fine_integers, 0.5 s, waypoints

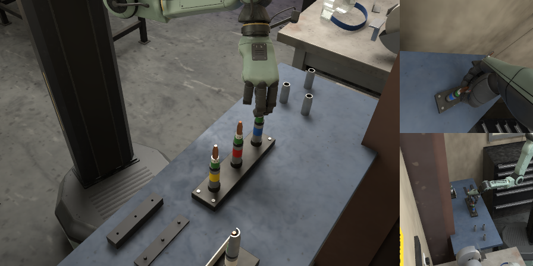R 586 199 154, -1 0 -100, 82 -57 -1, 17, tips 20 38 148, 30 74 150, 8 74 150, -13 48 80. Base. Camera 1077 -351 767, -57 43 -70, 60 80 0
58597,19897,15360,-27853,-14493,140,1697,1968,3814,14848,3039,7420,14977,808,7422,14971,-1325,4824,7954,0,0,0

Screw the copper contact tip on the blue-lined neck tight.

58641,19784,15361,-21533,-22846,8,1675,1941,3770,14908,3040,7493,14974,829,7469,15003,-1327,4805,7881,1,0,2
